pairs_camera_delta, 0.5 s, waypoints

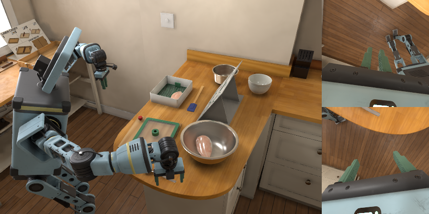R 35 307 1162, 5 73 68, 99 -11 6, 90. L -354 -132 1768, 5 80 59, -23 59 -78, 18. Base. Camera 1107, -6 -81 -59

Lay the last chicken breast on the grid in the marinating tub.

R: position x=+0 y=-1 z=+1 | L: position x=+1 y=+0 z=+1 rotation rx=+0.0 ry=-0.1 rz=+0.1 | base forward=-75 left=-77 turn_left=+2.6
